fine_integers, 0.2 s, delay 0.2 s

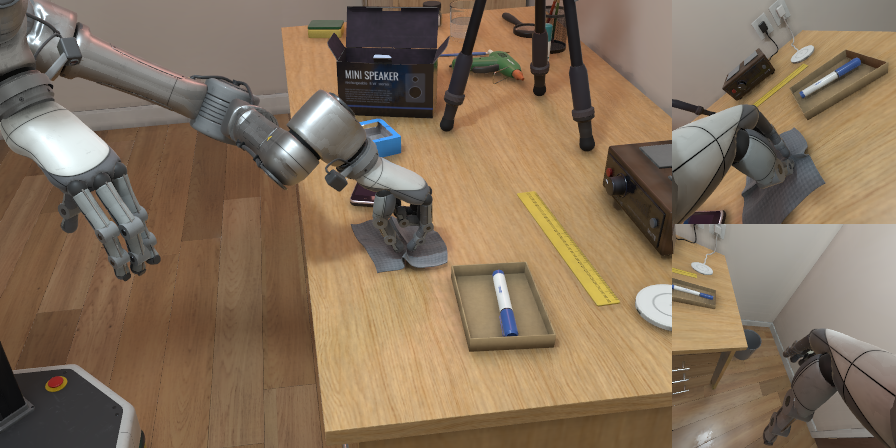R 595 53 247, 0 0 -100, 100 0 0, 104, tips 9 -10 133, 25 112 135, 7 113 135, -11 113 131. L 673 481 25, 0 0 -100, -70 -71 0, 0, tips 17 -42 131, 18 -62 133, 7 -48 74, -11 -44 66. Camera 1196 -265 656, -56 63 -54, 77 63 -6
59514,5282,24748,-22204,-22221,44,10370,877,-987,13311,2491,11222,13493,654,11266,13535,-1140,11306,13135,67259,48143,2522,29045,-11919,97,0,1745,-4229,13123,1789,-6214,13267,722,-4757,7359,-1094,-4393,6584

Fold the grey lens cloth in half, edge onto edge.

59499,5284,24746,-22205,-22222,22,10370,878,-985,13311,2491,11221,13493,655,11266,13535,-1140,11305,13136,65528,50044,4036,29338,-11289,-138,1366,1512,-2968,13399,1671,-7194,13516,723,-4756,7621,-1094,-4305,7094
